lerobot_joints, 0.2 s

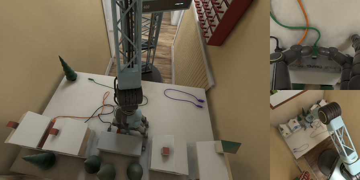R joints 30 60 9 94 -24 19 -73, 738 -293 26, 14 -6 -99, 36 93 -1, 9, tips 0 -17 159, 30 96 176, 0 15 160, -30 94 176. Torso joints 658. Base. Camera 923 -321 676, -52 15 -84, 24 97 2
{"j1.pos": 29.9, "j2.pos": 60.1, "j3.pos": 9.1, "j4.pos": 93.8, "j5.pos": -23.6, "j6.pos": 19.2, "j7.pos": -73.1, "grip.pos": 6, "thumb_x.pos": 0.0, "thumb_y.pos": -17.4, "thumb_z.pos": 158.7, "index_x.pos": 30.3, "index_y.pos": 95.6, "index_z.pos": 176.1, "middle_x.pos": 0.0, "middle_y.pos": 14.9, "middle_z.pos": 160.4, "ring_x.pos": -30.3, "ring_y.pos": 94.3, "ring_z.pos": 176.1, "t1.pos": 657.7, "forward.pos": 0.0, "left.pos": 0.0, "turn_left.pos": 0.0}

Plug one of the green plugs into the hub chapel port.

{"j1.pos": 30.1, "j2.pos": 60.2, "j3.pos": 9.3, "j4.pos": 93.7, "j5.pos": -23.5, "j6.pos": 19.5, "j7.pos": -73.1, "grip.pos": 0, "thumb_x.pos": 0.0, "thumb_y.pos": -4.5, "thumb_z.pos": 150.6, "index_x.pos": 30.3, "index_y.pos": 95.3, "index_z.pos": 176.2, "middle_x.pos": 0.0, "middle_y.pos": -4.1, "middle_z.pos": 149.3, "ring_x.pos": -30.3, "ring_y.pos": 94.4, "ring_z.pos": 176.0, "t1.pos": 657.7, "forward.pos": 0.0, "left.pos": 0.0, "turn_left.pos": 0.0}
